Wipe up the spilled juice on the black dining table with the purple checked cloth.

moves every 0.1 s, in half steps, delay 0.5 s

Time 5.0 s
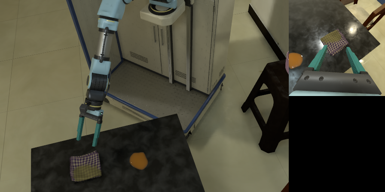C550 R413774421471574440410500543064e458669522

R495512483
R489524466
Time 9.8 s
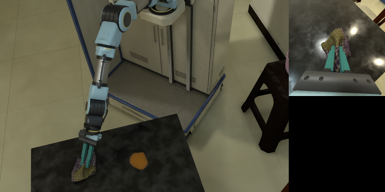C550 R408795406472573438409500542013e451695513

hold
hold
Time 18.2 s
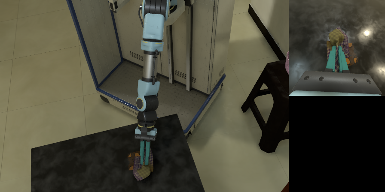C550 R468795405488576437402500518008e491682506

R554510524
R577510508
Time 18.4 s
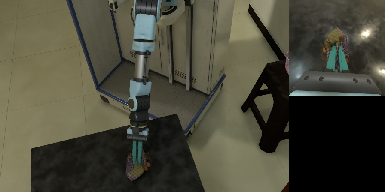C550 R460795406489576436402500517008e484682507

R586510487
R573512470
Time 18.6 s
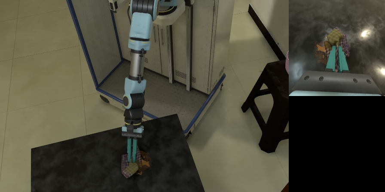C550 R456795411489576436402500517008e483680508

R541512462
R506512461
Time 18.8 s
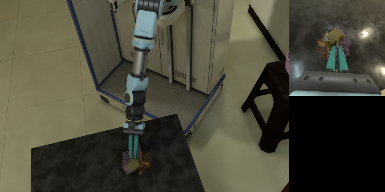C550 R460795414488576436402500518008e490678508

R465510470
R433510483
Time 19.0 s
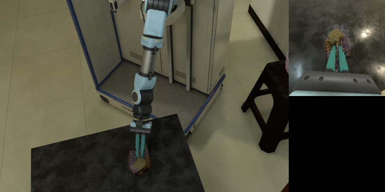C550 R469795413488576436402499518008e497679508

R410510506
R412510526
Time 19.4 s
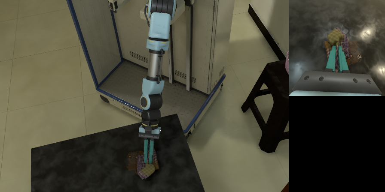C550 R471795405488576436402500517008e493682506

R510510545
R549510534
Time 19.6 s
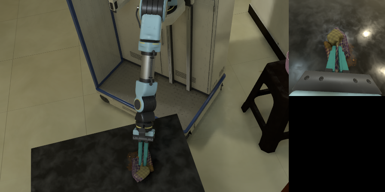C550 R463795405489576436402500517008e484683507

R580510513
R592512493
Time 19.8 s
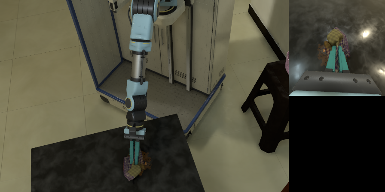C550 R457795407489576436402500517008e481682508

R582512473
R557512459
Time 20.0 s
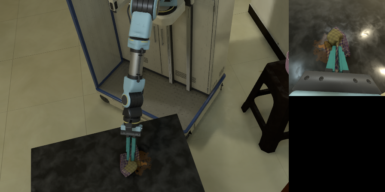C550 R456795413489576436402500518008e484679509

R519512455
R479512460
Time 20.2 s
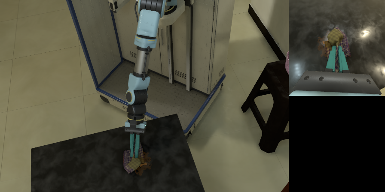C550 R463795414488576436402500518008e493678508

R436512478
R410510498
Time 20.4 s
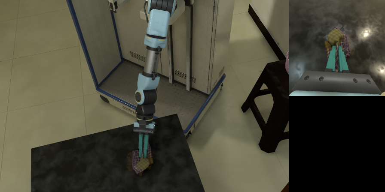C550 R471795412488576436402499518008e499679508

R403510523
R417510539
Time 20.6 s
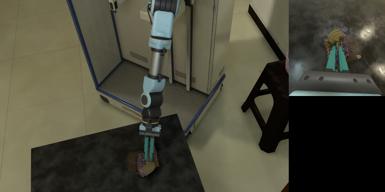C550 R474795407488576436402499518008e498681507

R452510551
R493512552
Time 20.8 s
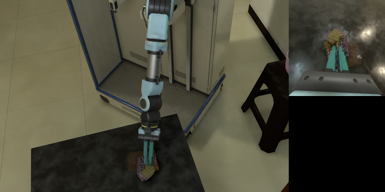C550 R469795404489576436402500517008e490683506

R542510540
R575510525
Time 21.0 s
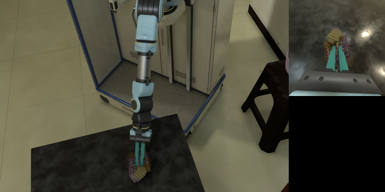C550 R462795404489576436402500517008e485683507

R596512501
R596512478
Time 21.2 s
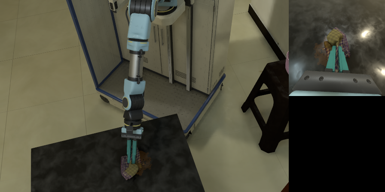C550 R454795410489576436402500517008e479681509

R572512461
R541512453
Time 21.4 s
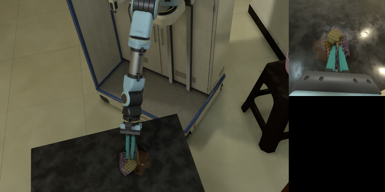C550 R455795413488576436402500518008e482679509

R494512454
R453512463
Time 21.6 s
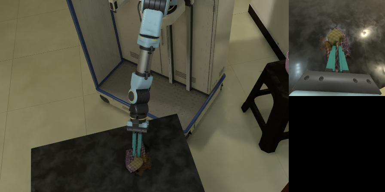C550 R466795414488576436402500518008e495678508

R413510487
R399510511
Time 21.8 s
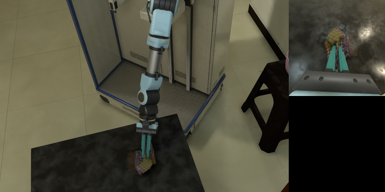C550 R474795410488576436402499518008e500680507

R403510533
R426510549
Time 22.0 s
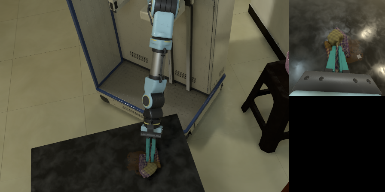C550 R475795406488576436402499518008e497682506

R468510557
R512510553
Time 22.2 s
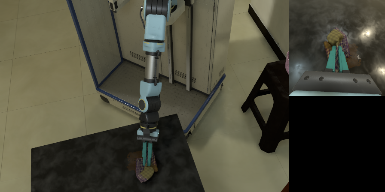C550 R467795403489576436402500517008e487683506

R558510536
R588510517
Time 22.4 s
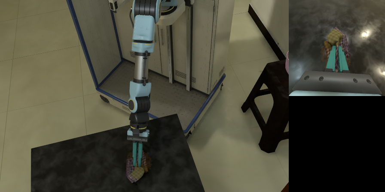C550 R458795406489576436402500517008e479683508

R602510493
R594512472
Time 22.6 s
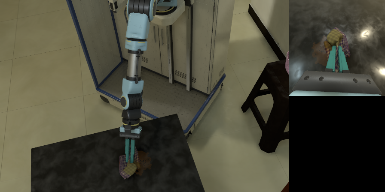C550 R453795411489576436402500517008e479680509

R568512454
R535512447
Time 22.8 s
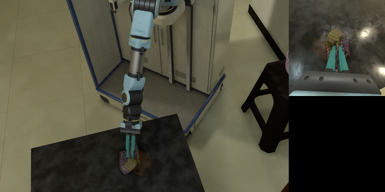C550 R456795414488576436402500518008e483679509

R483512453
R441512466
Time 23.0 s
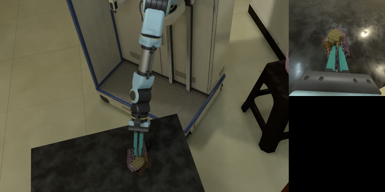C550 R468795415488576436402500518008e497678508

R406510491
R393510511
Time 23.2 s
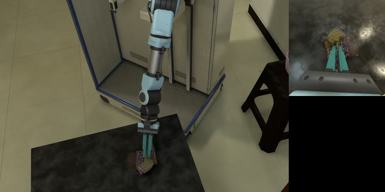C550 R474795411488576436402499518008e500679508

R393510527
R399512538
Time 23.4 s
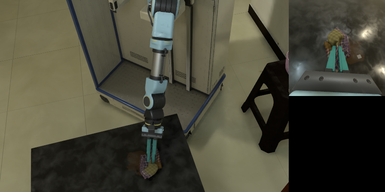C550 R475795405488576436402499518008e496682506

R410512543
R426512541
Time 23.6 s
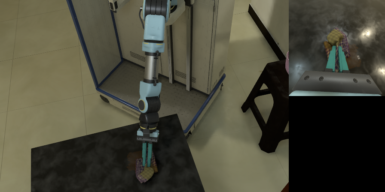C550 R467795403489576436402500517008e486684506

R443512534
R460512528
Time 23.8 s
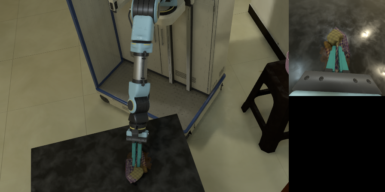C550 R456795405489576436402500517008e477683508

R478512518
R489512511
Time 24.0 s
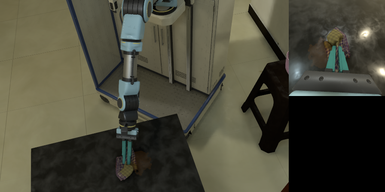C550 R447795409489576436402500517008e470682510

hold
hold
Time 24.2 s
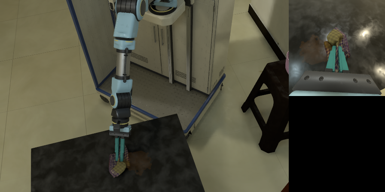C550 R441795412489576436402500517008e465682512

R492492502502504501500
R482484503504506501500
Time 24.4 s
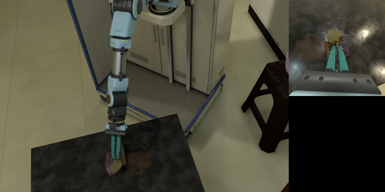C550 R439795413489576435401500517008e464681513

R473470499502510501500
R459458495501512502500
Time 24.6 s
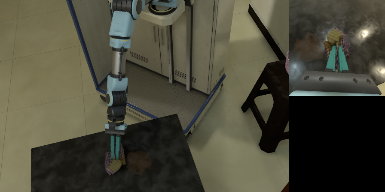C550 R439795413489576436401500517008e464681513

R444458486498514501500
R420470482498516501500
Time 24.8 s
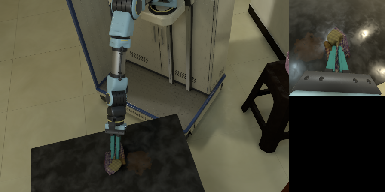C550 R439795413489576436402500517008e464681513

R414490480498518501500
R414504480499518502500
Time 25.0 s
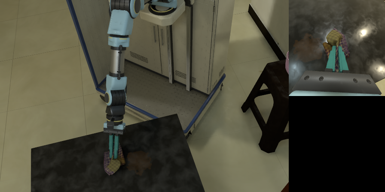C550 R436792413486577437402500521007e462680514

R432520486499514502500
R449526489496512501500
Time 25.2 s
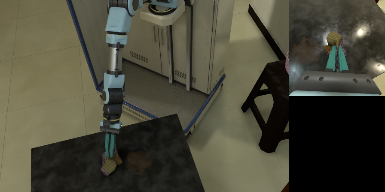C550 R430788412482576438404499526007e458679516

R467528494498510501500
R482522497498506501500
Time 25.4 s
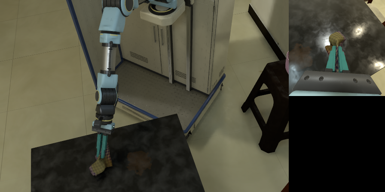C550 R421786410478576439405499533007e452683517

R493510498
R498504501
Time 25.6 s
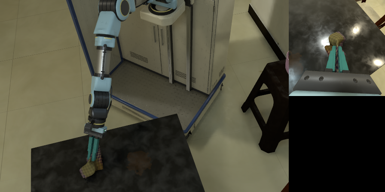C550 R413788408474576440407499538007e449688517

hold
hold
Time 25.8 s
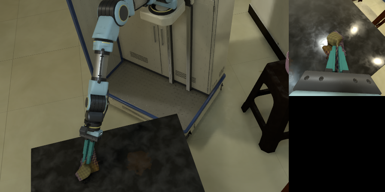C550 R409792407472575440409499541007e449692515

R501500502500500500540
R501500502500500500540
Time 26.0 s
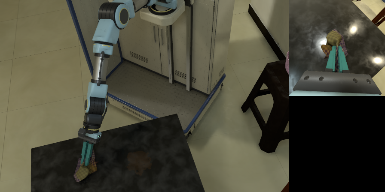C550 R408793407472575440409499542008e449693515

R500500500500502500540
R502498499500502500540
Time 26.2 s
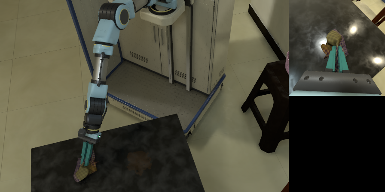C550 R408793407472575440409499542008e449694515

R500498500500500500540
R499496502501500502540
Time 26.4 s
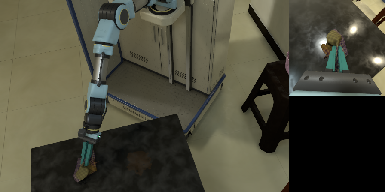C550 R408793407472575440409499542008e449694515

R501498502500500500535
hold
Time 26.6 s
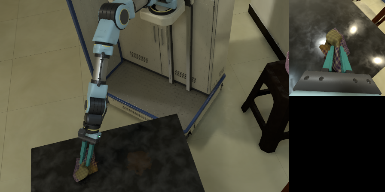C550 R408793407471575440410499543027e449694515

R497498503500500500500
hold
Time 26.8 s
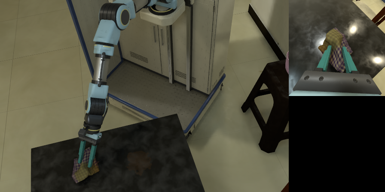C550 R408793407471575440410499543041e450694514

R500498500
hold
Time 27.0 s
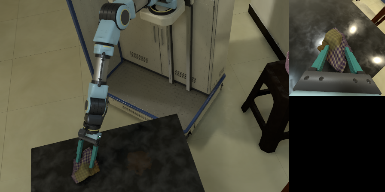C550 R408793407471575440410499543059e450694514

hold
R501496502
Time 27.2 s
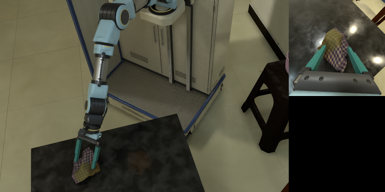C550 R408793407471575440410499543080e450694514

R501494502
R501486504
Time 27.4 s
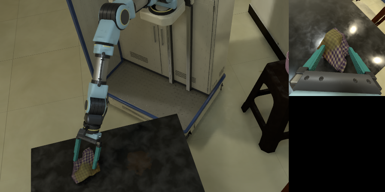C550 R408793407471575440410499543080e450694514

R504478507
R505464511
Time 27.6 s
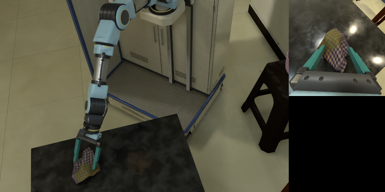C550 R408793407471575440410499543080e450694514

R508450514
R510432522
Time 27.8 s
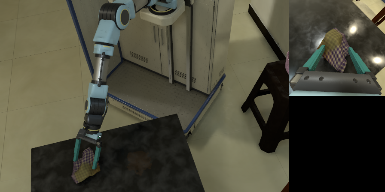C550 R408793407471575440410499543080e450693514

R514420529
R516416535
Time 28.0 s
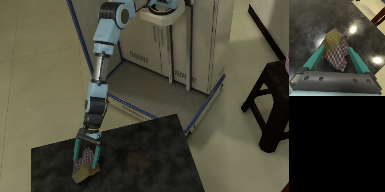C550 R408791407471575440410499543080e450691515

R518422536
R515436531e515442531
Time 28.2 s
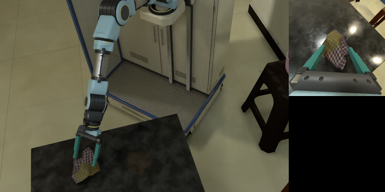C550 R409788408471575440410499543080e450689516

R511454524
R508476512
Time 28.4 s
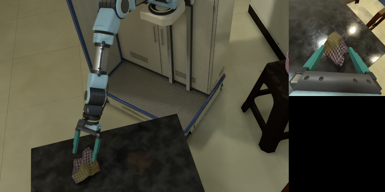C550 R410780411471575440410499543080e451683518

hold
hold
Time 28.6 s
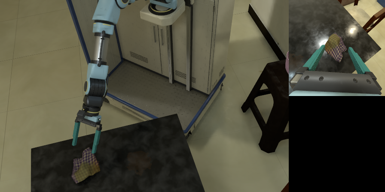C550 R412771415471575440409499543080e452675522

hold
hold
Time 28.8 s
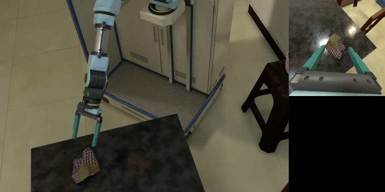C550 R413764418471575440410499543080e455666527

hold
hold
